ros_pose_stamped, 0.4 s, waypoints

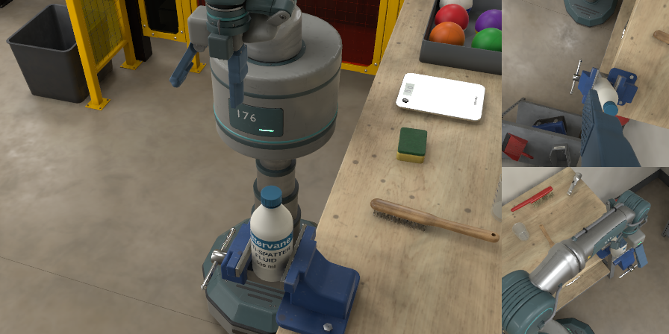R 532 107 396, 0 0 -100, 0 100 0, 90. Camera 1278 435 980, -68 -28 -67, -35 94 -3
pose: {position: {x: 0.5325, y: 0.1069, z: 0.3963}, orientation: {x: 0.000, y: -1.000, z: 0.000, w: 0.000}}
gripper: {position: 0.0900}

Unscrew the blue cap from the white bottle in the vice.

pose: {position: {x: 0.5510, y: 0.1232, z: 0.3837}, orientation: {x: -0.230, y: -0.973, z: 0.000, w: -0.002}}
gripper: {position: 0.0800}
